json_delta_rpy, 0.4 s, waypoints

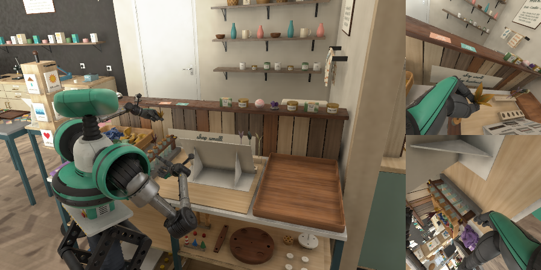R 391 133 191, -19 95 24, 34 29 -89, 96, tips 15 -12 123, 21 106 124, 4 106 125, -13 107 122, -28 104 102. L 624 414 310, 35 -80 -50, -87 -47 15, 0, tips 15 -40 125, 17 -51 126, 6 -44 69, -10 -41 61, -21 -40 55. Base. Camera -335 -1025 924, 62 68 -40, 72 -69 -5

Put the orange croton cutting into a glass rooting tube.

{"right": {"position": {"x": 0.1, "y": 0.0, "z": -0.4}, "thumb": {"thumb_x": -0.1, "thumb_y": 0.1, "thumb_z": 0.0}, "index": {"index_x": 0.0, "index_y": -0.1, "index_z": 0.0}, "middle": {"middle_x": 0.0, "middle_y": -0.1, "middle_z": 0.0}, "ring": {"ring_x": 0.0, "ring_y": -0.1, "ring_z": 0.0}}, "left": {"position": {"x": -0.2, "y": -0.4, "z": -58.7}, "grip": 0.01, "thumb": {"thumb_x": 1.3, "thumb_y": -6.8, "thumb_z": -1.9}, "index": {"index_x": 0.5, "index_y": 3.1, "index_z": -1.2}, "middle": {"middle_x": 0.0, "middle_y": 0.0, "middle_z": -0.1}, "ring": {"ring_x": -0.1, "ring_y": -0.1, "ring_z": 0.8}, "little": {"little_x": 0.3, "little_y": 0.0, "little_z": -0.2}}, "base": {"forward": 0.1, "left": 0.1, "turn_left": 0.0}}
